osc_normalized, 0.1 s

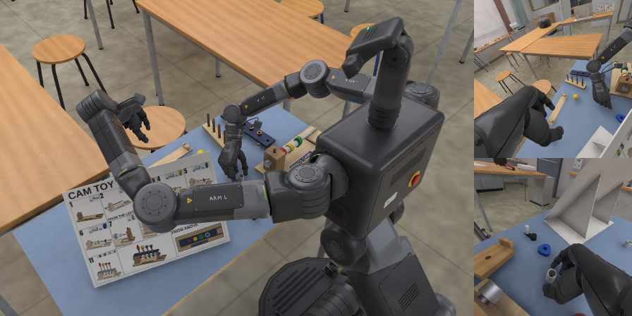R 414 69 762, -40 -10 -91, -24 97 0, 22, tips 15 21 124, 16 73 125, 6 43 74, -10 40 66, -22 39 60. L 537 330 1051, -22 -26 -94, -77 64 0, 23, tips 15 -21 124, 15 -73 125, 6 -43 74, -10 -40 66, -22 -39 60. Base. Camera -320 740 1878, 52 -46 -72, -67 -74 0

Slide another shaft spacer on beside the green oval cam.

[0.004, 0.005, -0.002, 0.000, 0.000, 0.000, 0.59, 0.000, 0.016, -0.001, 0.000, -0.013, 0.000, 0.000, 0.000, 0.000, 0.000, 0.000, 0.000, 0.000, 0.000, 0.000, 0.000, 0.000, 0.000, 0.000, 0.000, 0.000, 0.52, 0.000, 0.000, 0.000, 0.000, 0.000, 0.000, 0.000, 0.000, 0.000, 0.000, 0.000, 0.000, 0.000, 0.000, 0.000, 0.000, 0.000, 0.000]
